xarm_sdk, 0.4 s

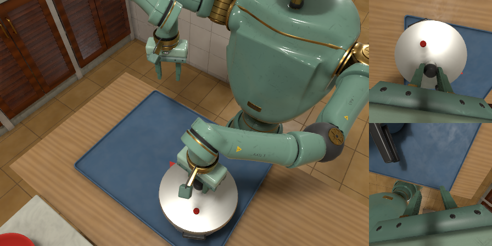R 400 -210 259, 0 0 -100, 54 -84 0, 46. L 595 64 187, -1 0 -100, 0 -100 0, 31. Base. Camera 847 217 846, -46 -37 -80, -64 77 0
right.set_servo_cartesian([400.3, -209.5, 258.9, -179.8, 0.1, 32.8])
right.set_gripper_position(358)
left.set_servo_cartesian([595.4, 64.3, 187.4, -180.0, 0.4, 0.0])
left.set_gripper_position(241)
base.move(0.0, 0.0, 0.0)

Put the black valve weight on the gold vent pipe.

right.set_servo_cartesian([400.1, -209.5, 259.0, -179.8, 0.1, 32.8])
left.set_servo_cartesian([595.0, 64.2, 186.8, -180.0, 0.4, 0.0])
left.set_gripper_position(435)
base.move(-0.1, 0.0, 0.0)
